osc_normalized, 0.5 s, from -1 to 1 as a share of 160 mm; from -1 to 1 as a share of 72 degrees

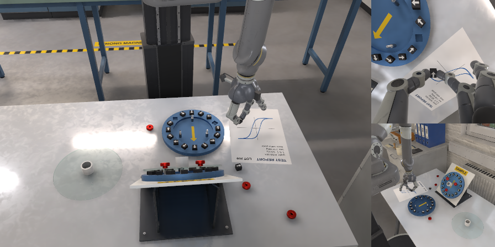R 367 195 814, -2 2 -100, -54 84 3, 13, tips 0 -19 176, 30 96 176, 0 17 178, -30 108 170. Base. Camera 1176 -184 1600, -71 15 -69, 20 98 1

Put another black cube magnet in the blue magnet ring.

[-0.207, -0.362, 0.052, 0.026, 0.048, 0.033, 1.00, 0.000, 0.000, 0.000, 0.000, -0.006, 0.002, 0.000, 0.000, 0.000, 0.000, 0.000, 0.000, 0.000, 0.000, 0.000]
